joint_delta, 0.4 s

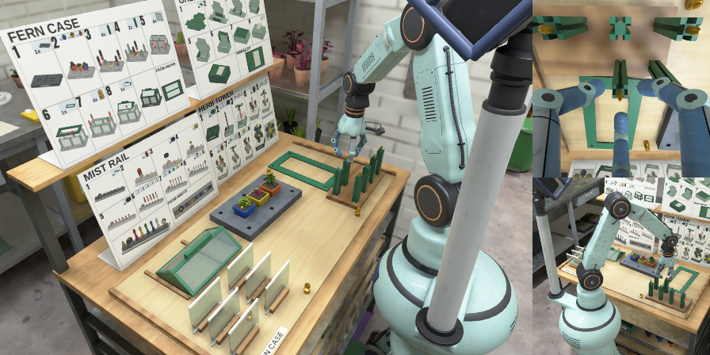R joints 40 19 115 4 43 -102, 335 -273 145, 0 0 -100, 51 86 0, 42, tips 0 -29 147, 25 14 147, -25 14 147. Torso joints 321. Base. Camera -25 793 810, 44 -69 -57, -84 -54 0

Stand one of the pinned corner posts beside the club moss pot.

R498537507496458505489t500505500i495498500m504497500
